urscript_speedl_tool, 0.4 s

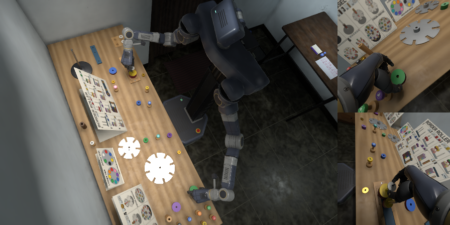R -95 1279 803, 17 99 -3, -20 0 -98, 15, tips 16 26 124, 16 67 125, 7 44 68, -10 42 60, -22 40 54. L 337 1349 -3, -4 98 17, 97 0 24, 43, tips 15 -7 124, 15 -86 125, 6 -43 74, -10 -40 66, -21 -39 59. Base. Camera 1393, 12 93 35, 99 -13 0

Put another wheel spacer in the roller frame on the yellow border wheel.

speedl(in_tool([-0.014, -0.001, 0.089, 0.00, 0.00, 0.00]), a=5) # right
rq_move(254) # right
set_thumb([0.000, 0.000, 0.000]) # right
set_index([0.000, 0.000, 0.000]) # right
set_middle([0.000, 0.000, 0.000]) # right
set_ring([0.000, 0.000, 0.000]) # right
set_little([0.000, 0.000, 0.000]) # right
speedl(in_tool([0.000, 0.000, 0.000, 0.00, 0.00, 0.00]), a=5) # left
rq_move(142) # left
set_thumb([0.000, 0.000, 0.000]) # left
set_index([0.000, 0.000, 0.000]) # left
set_middle([0.000, 0.000, 0.000]) # left
set_ring([0.000, 0.000, 0.000]) # left
set_little([0.000, 0.000, 0.000]) # left
set_base([0.000, 0.000, 0.000])
